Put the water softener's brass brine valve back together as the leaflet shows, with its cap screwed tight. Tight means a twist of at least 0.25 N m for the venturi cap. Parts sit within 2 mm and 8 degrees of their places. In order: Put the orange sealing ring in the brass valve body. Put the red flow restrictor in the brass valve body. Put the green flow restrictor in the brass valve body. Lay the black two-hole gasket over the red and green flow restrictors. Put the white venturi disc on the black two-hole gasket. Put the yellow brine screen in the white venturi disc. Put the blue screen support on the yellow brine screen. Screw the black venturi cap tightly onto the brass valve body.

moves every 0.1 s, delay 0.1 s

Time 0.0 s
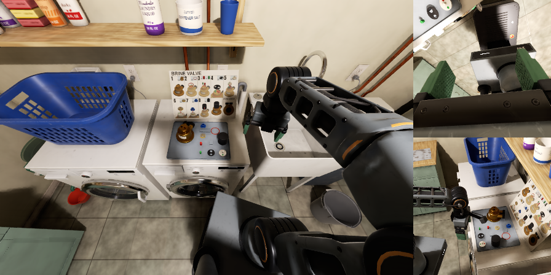C555 R550598322500600500595500467094e552536238

hold
B501500505
B503500517
B506500534
B508500549
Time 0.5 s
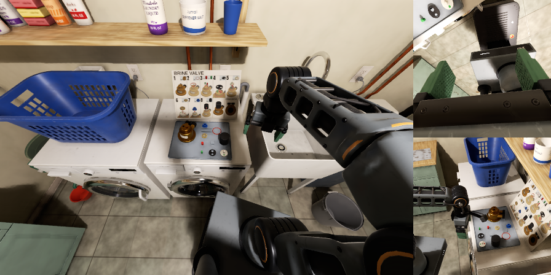C555 R550598322500600500595500467094e552536238

R499500500 B510501561
B512501568
B513501570
B512501568
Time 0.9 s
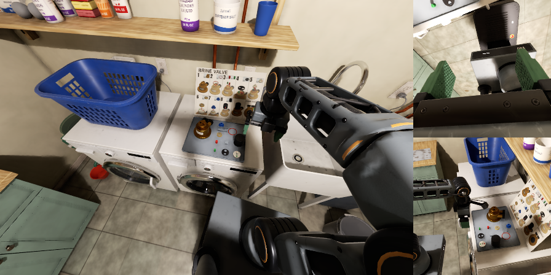C555 R550598322500600500595500467094e552536237

R500500500 B511501562
B509500551
B507500537
B504500521
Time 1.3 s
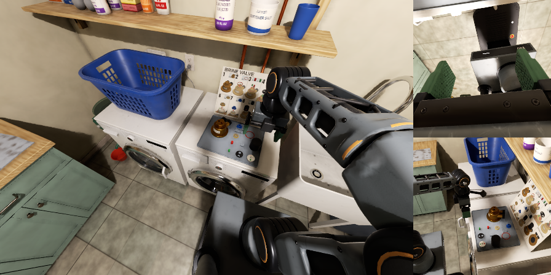C555 R550598322500600500595500467094e552536237

hold
R501500500
hold
hold
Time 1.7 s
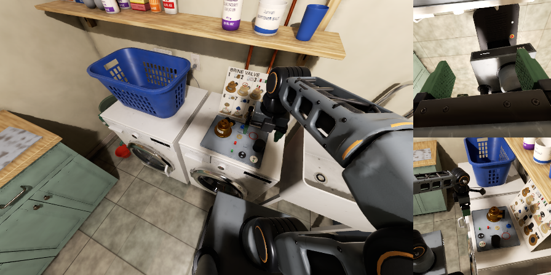C555 R550598322500600500595500467094e552536238

hold
R504503507500500500473
R508508516500499500500
R514515529500496500500
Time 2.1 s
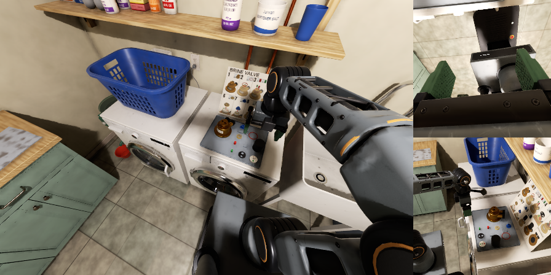C555 R551599324500600500595500468093e552536239

R518521538500493500500
R519526542500490500500
R519529542500487500500
R518530540501484500500
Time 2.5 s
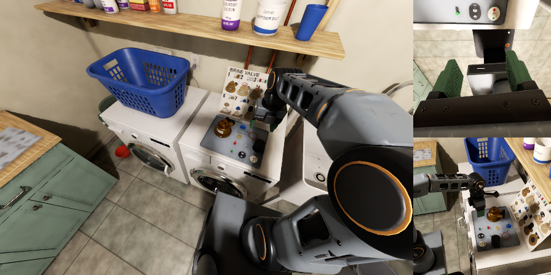C555 R559609340500600499598500479067e552536256

R518532538501483500500
R517534536501482499500
R517537533501482499500
R516538531501482500500
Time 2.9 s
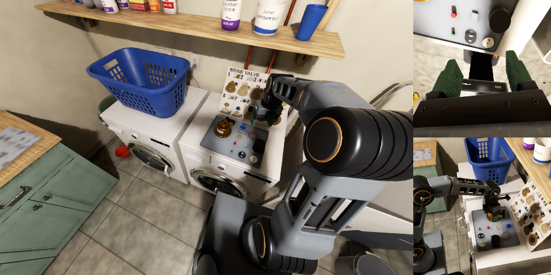C555 R566623355500600499600500505067e556541275

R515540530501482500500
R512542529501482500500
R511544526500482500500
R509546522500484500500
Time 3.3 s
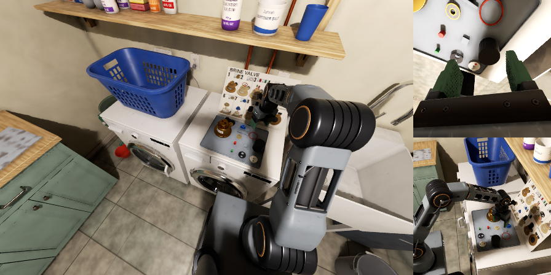C555 R572640368500600499595500530067e560551291

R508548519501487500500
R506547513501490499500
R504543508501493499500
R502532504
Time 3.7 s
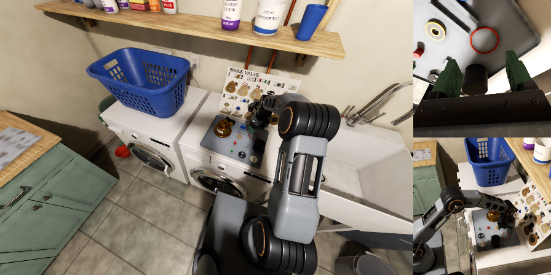C555 R576660374500600499588500547067e563563304

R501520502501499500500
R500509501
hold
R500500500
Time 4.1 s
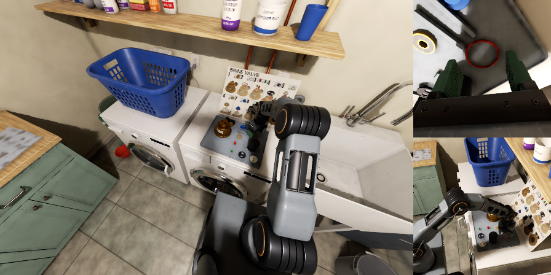C555 R576668375500600500587500549067e563568308

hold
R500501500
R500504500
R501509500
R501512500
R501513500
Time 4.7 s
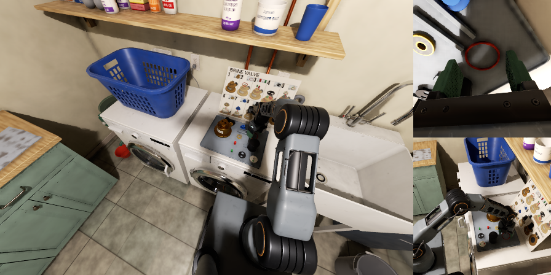C555 R576670375500600500587500549067e564569309

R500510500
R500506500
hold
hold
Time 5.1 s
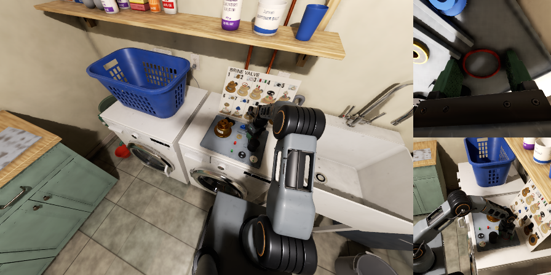C555 R576674376500600500587500549067e564572310

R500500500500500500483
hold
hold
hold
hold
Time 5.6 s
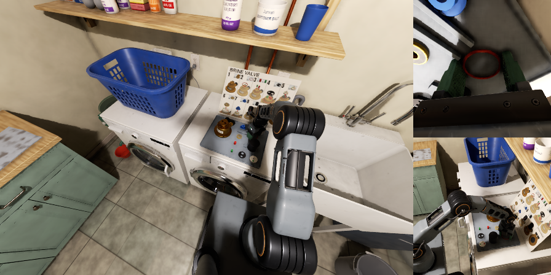C555 R576674376500600500587500549056e564572310

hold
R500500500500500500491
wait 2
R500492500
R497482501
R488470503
